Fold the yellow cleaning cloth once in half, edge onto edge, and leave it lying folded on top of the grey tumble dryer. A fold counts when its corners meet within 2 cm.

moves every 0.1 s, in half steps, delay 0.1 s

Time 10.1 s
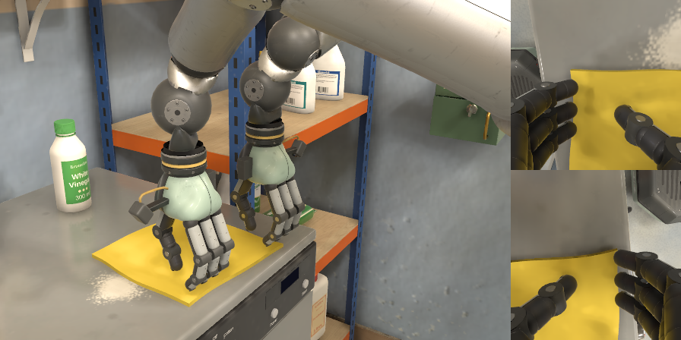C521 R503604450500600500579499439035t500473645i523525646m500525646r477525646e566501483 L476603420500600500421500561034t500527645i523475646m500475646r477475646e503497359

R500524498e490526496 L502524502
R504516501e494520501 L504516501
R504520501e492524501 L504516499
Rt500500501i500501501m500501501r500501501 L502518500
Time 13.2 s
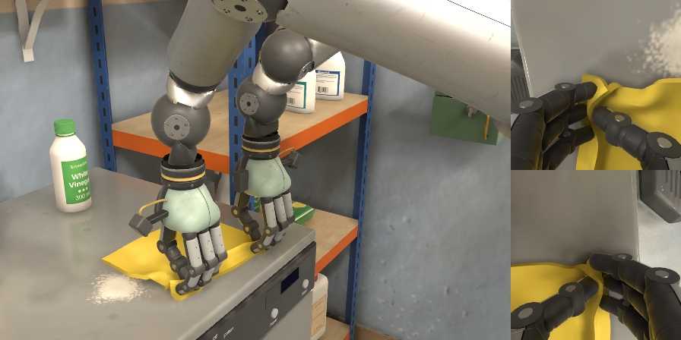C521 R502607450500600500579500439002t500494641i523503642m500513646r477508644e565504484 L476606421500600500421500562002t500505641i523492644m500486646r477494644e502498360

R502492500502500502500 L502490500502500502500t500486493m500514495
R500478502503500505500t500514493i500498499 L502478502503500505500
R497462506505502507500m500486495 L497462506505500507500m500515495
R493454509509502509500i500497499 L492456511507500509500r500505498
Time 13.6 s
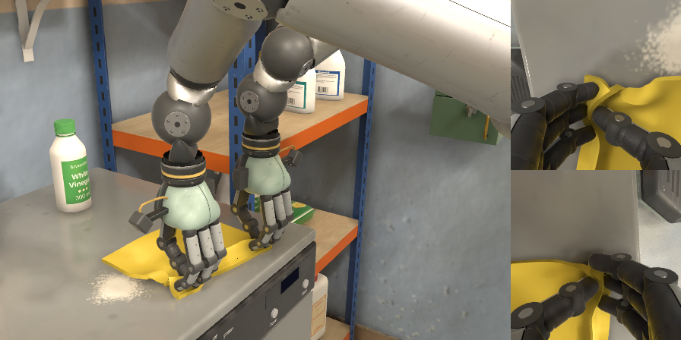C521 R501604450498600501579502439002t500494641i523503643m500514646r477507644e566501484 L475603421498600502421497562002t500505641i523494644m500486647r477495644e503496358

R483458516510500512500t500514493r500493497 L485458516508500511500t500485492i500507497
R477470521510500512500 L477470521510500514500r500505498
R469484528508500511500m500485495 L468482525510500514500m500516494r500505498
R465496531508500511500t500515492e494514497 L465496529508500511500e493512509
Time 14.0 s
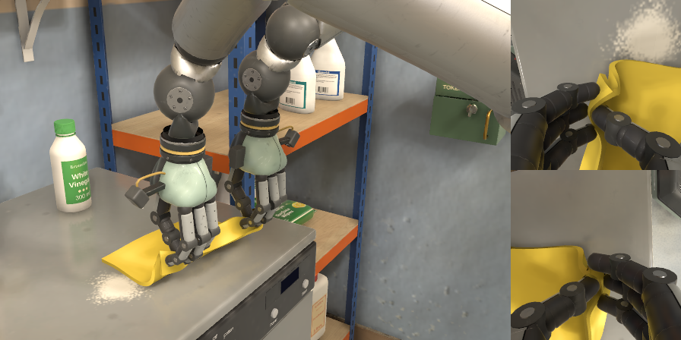C521 R497596453490599508578513439002t500494641i523502643m500514646r477506644e567497482 L471595425489599509422486561002t500506642i523494644m500486647r477495644e505494356

R467504531508500511500e490524500 L467504529508500511500
R472510526508500511500i500497499r500492497e490524498 L472510524509500509500
R481514519507500509500m500484494e490524498 L481514517507500509500r500505498
R490514513e492522499 L491514509
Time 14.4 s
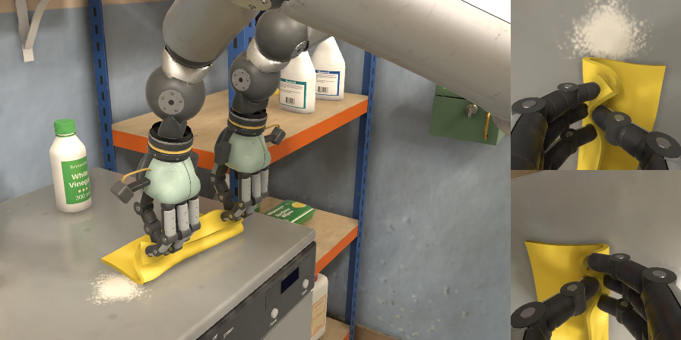C521 R489598459482597514577523440002t500494642i523502643m500514647r477506644e565502482 L463597431483597514423478560002t500506642i523495644m500486647r477496644e503497358

R499508506502500502500e494514499 L497506506t500484491
hold
R504498501
Li500507498
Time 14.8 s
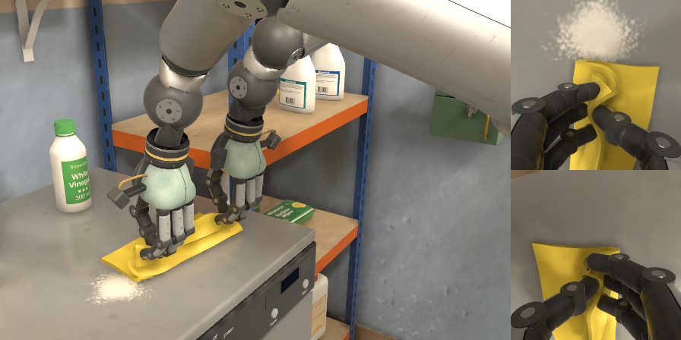C521 R488599460481597515577524440002t500494642i523501643m500514647r477506644e565503482 L462598432481597515424476560002t500506642i523495644m500486647r477496644e503497358

hold
R502500502 L502500500i500507497
R502504502 L500504502r500505498
R500508502e494520501 L498506502i500507497
R499508504e491526503 L495506503
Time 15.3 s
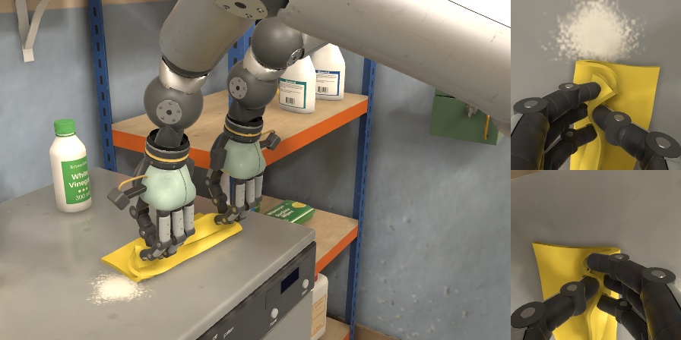C521 R488600460481597515577524441002t500494642i523501643m500514647r477506644e564504483 L462599432481597515424476560002t500506642i523495644m500486647r477496644e502498359

R499506504t500515492i500498499r500493497e494520501 L495506503t500485492i500506497
R500502502t500508496i500502501m500489496r500497499 Lt500492496i500502499m500511496r500501499
Rt500496501i500509503m500497499r500505501 L502498502t500504501i500495501m500504498r500494501
R502496502t500490503i500513504m500501500r500508502 L502496502t500510503i500491502m500500499r500490503
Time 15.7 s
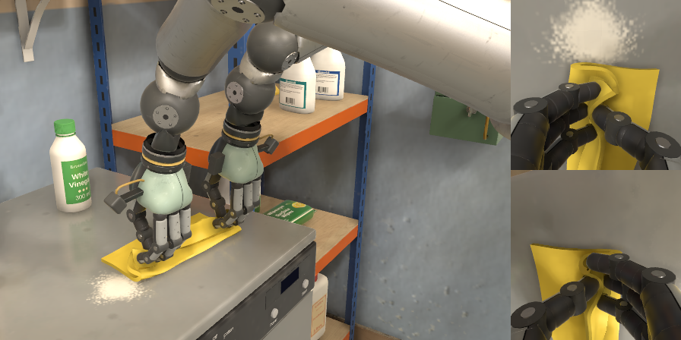C521 R487601461481597515577524440003t500494642i523502643m500514647r477506645e564506483 L461600433481597515424476560003t500506642i523494645m500486647r477495644e502498360

R499496504502500502500t500490503m500500499r500507502 L499496504502500502500m500501500
R497496506t500488503i500509502m500504500r500508502 L497496506503500505500t500513503i500491501m500496500r500491502
R495496507501500504500t500495501i500504500m500502500r500503500 L495496507505500507500t500506501i500496500m500498500r500496500
R490496511503500505500t500495500i500505500m500505500r500505500 L488496512507500507500t500506500i500495500m500495500r500495500
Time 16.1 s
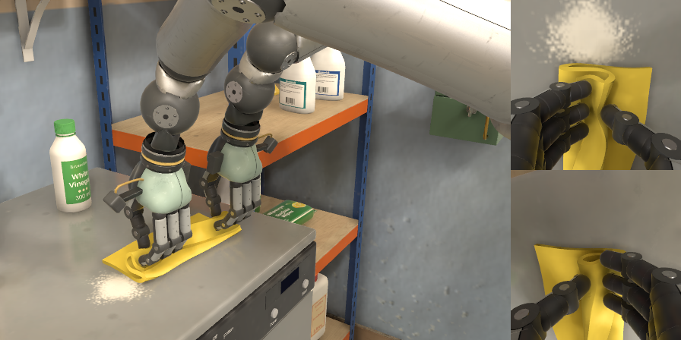C521 R486601462480597516576526441015t500483645i523515647m500515646r477515647e564506483 L460600434479596517424473559014t500517645i523485646m500485647r477485647e502498359

R486496514505500505500t500498500i500502500m500502500r500502500 L481496517507500509500t500501500i500499500m500498500r500498500
R481496517505500507500t500495500i500505500m500505500r500505500 L481496519507500509500t500504500i500496500m500495500r500495500
R479498519503500507500t500493500i500506500m500506500r500506500e494518497 L481496517509500509500t500506500i500494500m500493500r500494500
R481500519503500505500t500494500r500506500e492526497 L481496517509500509500m500494500
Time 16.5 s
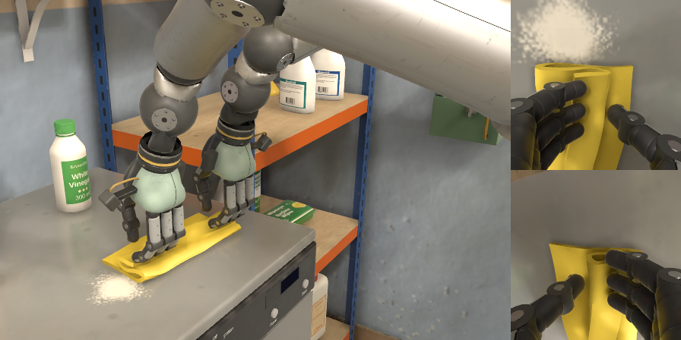C521 R481600465476595519575531442023t500479645i523519647m500519646r477519647e563508482 L455600437473594521426466558022t500521645i523481646m500481647r477481647e501499359

R486494514503500505500e493520495 L486494514505500509500
R495482505i500502500 L495482507
R506474499 L504472499i500499500r500499500
R520474491 L518472491
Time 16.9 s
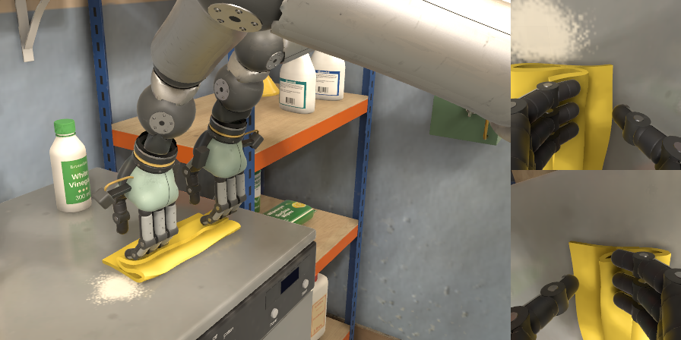C521 R478599467474594520574533442031t500474645i523524647m500523646r477524647e563508482 L452597439469592524428460557031t500525645i523477646m500476647r477477647e502498359

R523482485 L523482485
R516490490 L514490490
hold
hold
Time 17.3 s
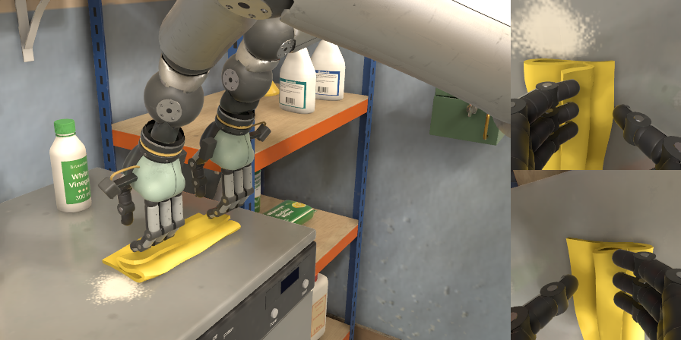C521 R481595465473594521574534442032t500474645i523524647m500524646r477524647e564506484 L455594437469592524428460557032t500525645i523476646m500476647r477476647e503497356

R502500502
hold
R509502495 L509500495
R520510487 L518510487
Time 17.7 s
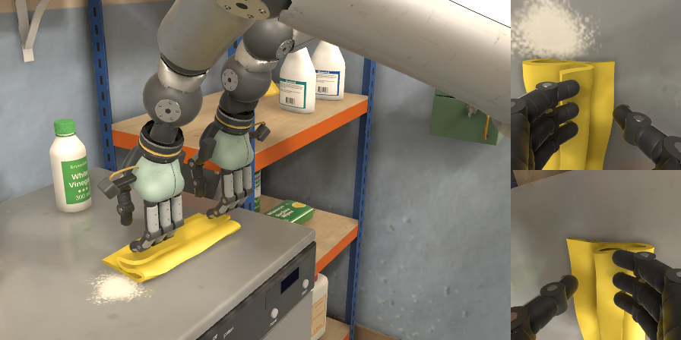C521 R481596465474594520574533442032t500474645i523524647m500524646r477524647e564506484 L455594437469592524428460557032t500525645i523476646m500476647r477476647e503497356

R523518483 L521518483
R513520492 L514520490
R500518502 L500518502502500502500
R490512513504500503500 L490512511505500505500
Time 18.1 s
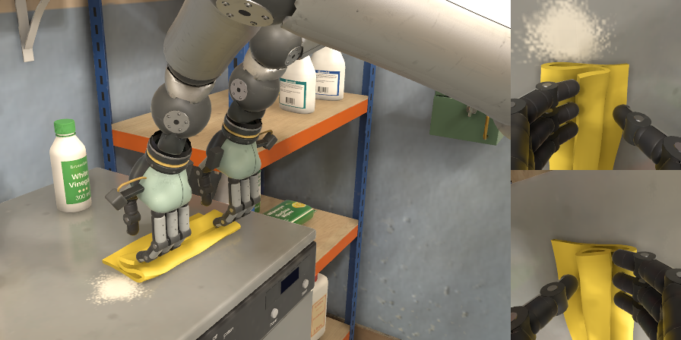C521 R484600463474594520574533442032t500474645i523524647m500524646r477524647e563508484 L458598435468592524428460556032t500525645i523476646m500476647r477476647e502499354

R481504517505500507500 L483504516509500509500
R474498522507500509500 L479498519510500514500e494516497
R472496526507500509500 L476494523512500516500e492520499
R469496528507500509500 L474494524512500516500
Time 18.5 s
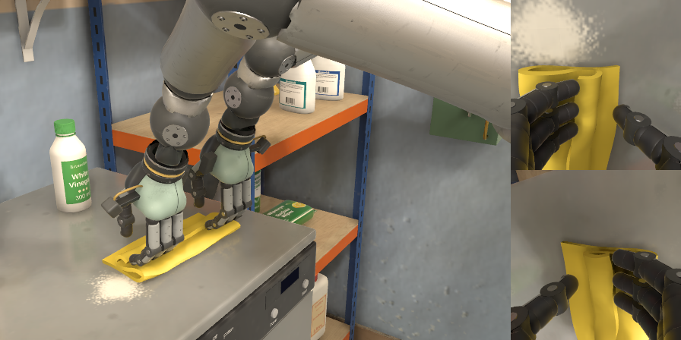C521 R479601467470592524573539443032t500474645i523524647m500524646r477524647e563509483 L453599439462587530431451554032t500525645i523476646m500476647r477476647e501502353

R469496530507500509500 L470496524512500514500
R469496528508500511500 L472496524510500514500
R472496526508500511500e494526497 L474496522510500514500
R479498521508500511500e492532501 L481498519508500511500
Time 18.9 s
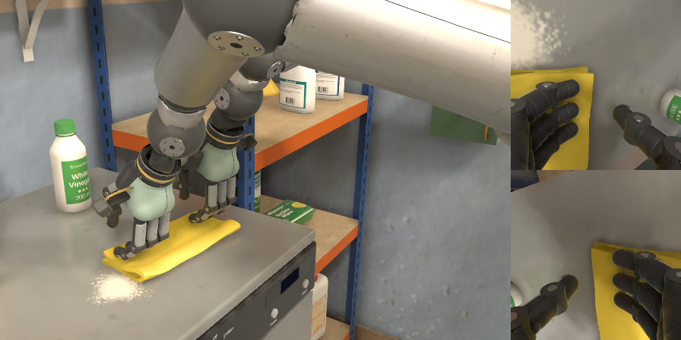C521 R471600473463588529570547446032t500474645i523524647m500524646r477524647e562513482 L446599444453580537437440549032t500525645i523476646m500476647r477476647e500504354

R487502516507500509500e495524503 L486502512507500507500
R495508509e494522499 L495508507
R499512504e494522497 L500512502
hold
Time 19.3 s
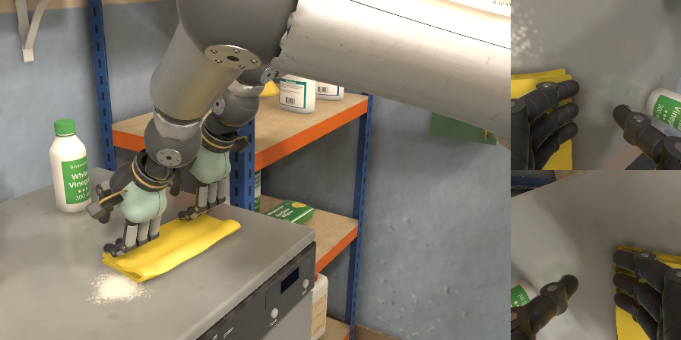C521 R468602475459585532567552448032t500474645i523524647m500524646r477524647e561517483 L443600446450577540439436547032t500525645i523476646m500476647r477476647e500507355

hold
hold
R504500501
hold
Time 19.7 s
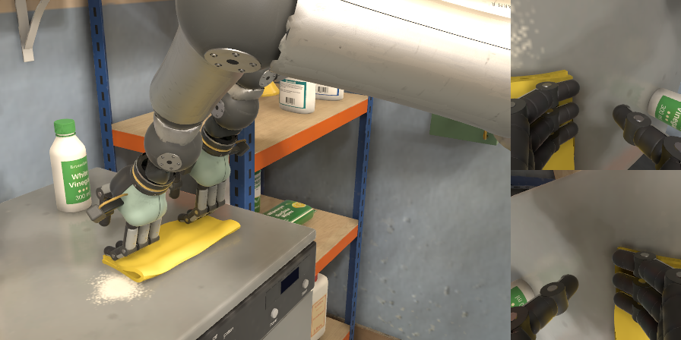C521 R468602475459585532567552448032t500474645i523524647m500523646r477524647e561517483 L443601446450577540439436547031t500525645i523476646m500476647r477476647e499507355

hold
R504480499e498502498 L504482501
R506462499t500498500i500502500m500503500r500502500e500496502 L506462499t500502500i500498500m500498500r500498500
R515442496498500498500t500495500i500505500m500506500r500506500e503482505 L511442492497500495500t500505500i500495500m500494500r500495500
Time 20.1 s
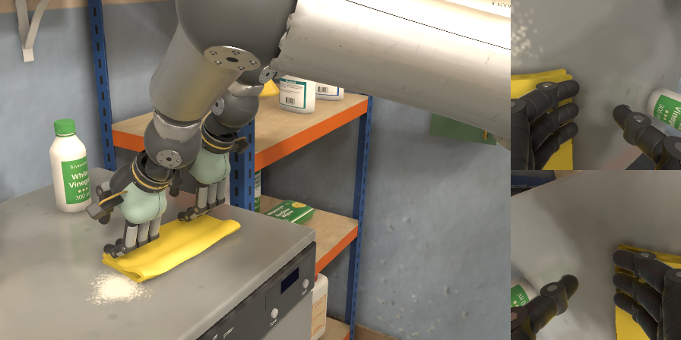C521 R468599475459585532567552448032t500474645i523524647m500524646r477524647e561516484 L443598446450577540439436547032t500526645i523476646m500476647r477476647e500505354

R526430488495500493500t500492500i500508500m500509500r500509500e508466503 L519428483491500491500t500509500i500492500m500491500r500492500
R538426480491500491500t500489500i500510500m500510500r500510500e510454500 L528422474486500486500t500511500i500490500m500490500r500490500
R547426471490500488500t500490500i500510500m500509500r500509500e515442494 L537426467483500481500t500510500i500490500m500491500r500490500
R554434468490500486500e520436489 L543436460483500479500t500507500
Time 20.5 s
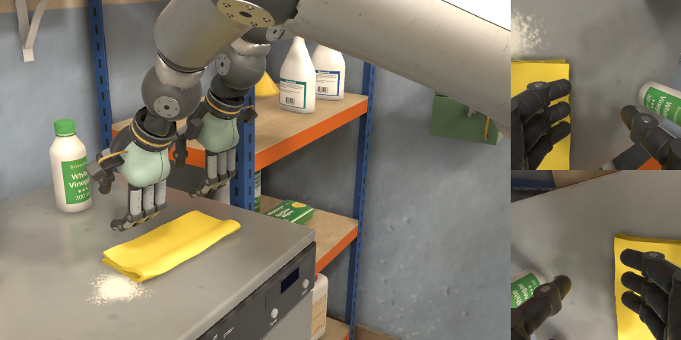C521 R475584471464589527571545445052t500464645i523534647m500534646r477534647e565505485 L449582441458585533434447552052t500535645i523466647m500466647r477466647e505495351

R556444468490500486500m500504500e522436487 L545444458483500479500m500496500
R554458468490500486500e520448489 L545458460483500479500
R547470473492502489500e517462493 L539470468487500482500
R533482481493502493500e511476494 L528482476490500488500
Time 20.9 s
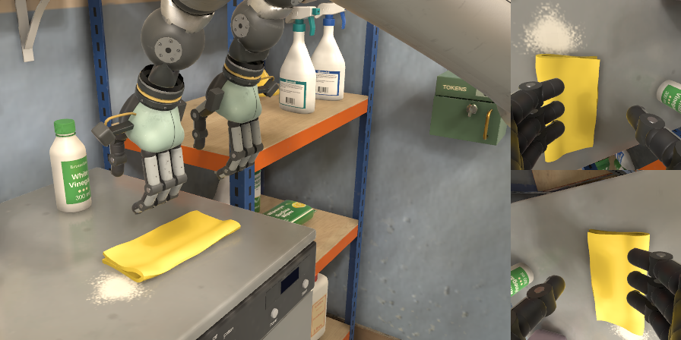C521 R486574464473594521574535442059t500461645i523538647m500538646r477537647e570492484 L458573432471593524427462557059t500539645i523462646m500462647r477462647e509489349

R520490489497500495500e507486493 L517492484493500493500
R511496496e503494494 L509496493
R506498499
hold
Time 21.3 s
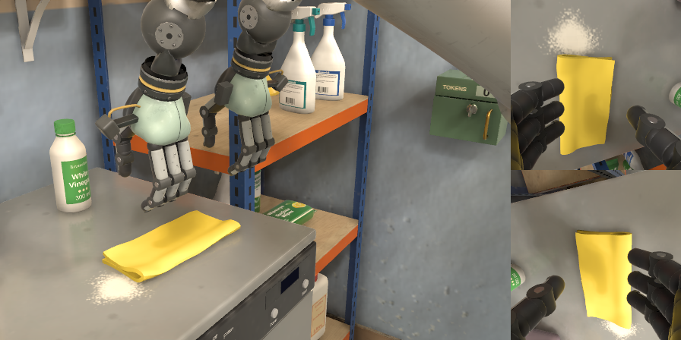C521 R488573462475595520575532442059t500461645i523538647m500538646r477537647e571490484 L460573430474594521426466558059t500539645i523462646m500462647r477462647e509488348

hold
hold
hold
hold
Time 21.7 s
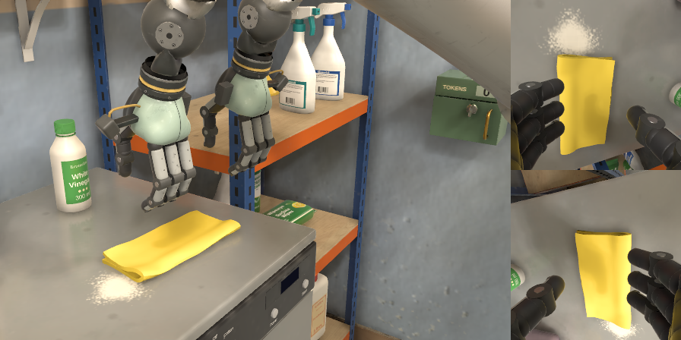C521 R488573462475595520575532442059t500461645i523538647m500538646r477537647e571490484 L460573430474594521426466558059t500539645i523462646m500462647r477462647e509488349

hold
hold
hold
hold
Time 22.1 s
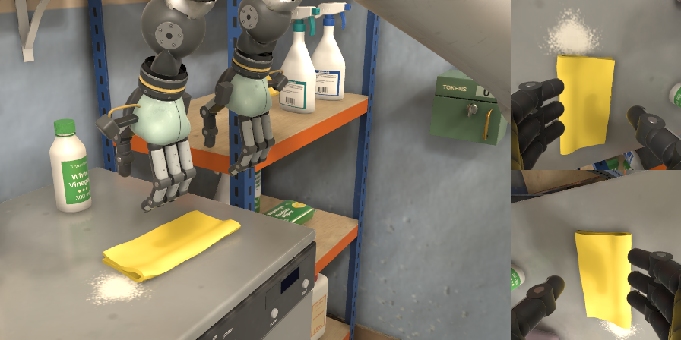C521 R488573462475595520575532442059t500461645i523538647m500538646r477537647e571490484 L460573430474594521426466558059t500539645i523462646m500462647r477462647e509488349

done
